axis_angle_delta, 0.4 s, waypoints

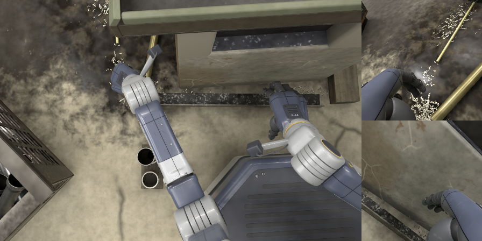R 359 39 227, 0 0 -100, 100 0 0, 96, tips 15 -12 123, 21 106 124, 4 106 125, -13 107 122, -28 104 102. L 503 381 110, 12 -26 -96, -52 -84 16, 59, tips 15 -10 124, 24 -84 125, 6 -84 125, -10 -40 66, -22 -39 60. Camera 283 262 978, 9 0 -100, -6 -100 -1

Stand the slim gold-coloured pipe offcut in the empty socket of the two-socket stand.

right rotation: 0.75 -0.66 -0.09 0.1
left position: 1.4 -1.4 -5.6; rotation: 0.09 -0.14 0.99 18.5; gripper: 6.0; thumb: 0.0 0.0 0.0; index: 0.0 0.0 0.0; middle: 0.0 0.0 0.0; ring: 0.0 0.0 0.0; little: 0.1 0.0 0.0
